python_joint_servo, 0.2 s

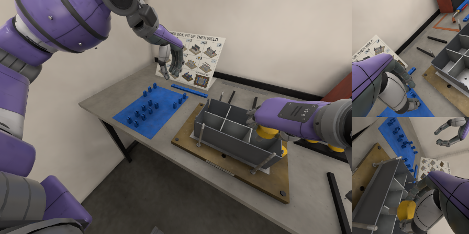R joints 107 47 -64 138 58 -77 2, 457 -57 192, 55 -17 -82, 28 96 -1, 36, tips 15 20 124, 24 71 125, 6 71 125, -11 43 56. L joints 126 72 -70 119 84 -79 31, 489 250 250, 1 0 -100, -96 29 -1, 21, tips 15 -28 124, 21 -65 125, 3 -65 125, -12 -65 121. Torso joints 373. Base. Camera 173 42 432, 60 36 -71, 52 -85 0
right.servo_j([1.868, 0.813, -1.114, 2.412, 1.007, -1.352, 0.042])
right.gripper.move(0.036)
right.move_thumb(0.015, 0.020, 0.124)
right.move_index(0.024, 0.071, 0.125)
right.move_middle(0.006, 0.071, 0.125)
right.move_ring(-0.011, 0.043, 0.056)
left.servo_j([2.191, 1.251, -1.214, 2.073, 1.470, -1.384, 0.549])
left.gripper.move(0.021)
left.move_thumb(0.015, -0.028, 0.124)
left.move_index(0.021, -0.065, 0.125)
left.move_middle(0.003, -0.065, 0.125)
left.move_ring(-0.012, -0.065, 0.121)
torso.move(0.373)
base.move(0.000, 0.000, 0.000)

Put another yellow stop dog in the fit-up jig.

right.servo_j([1.859, 0.711, -1.168, 2.446, 0.968, -1.335, 0.056])
right.gripper.move(0.021)
right.move_thumb(0.017, 0.046, 0.117)
right.move_index(0.023, 0.057, 0.122)
right.move_middle(0.006, 0.058, 0.121)
left.servo_j([2.193, 1.251, -1.212, 2.073, 1.472, -1.385, 0.549])
left.gripper.move(0.022)
left.move_thumb(0.015, -0.028, 0.125)
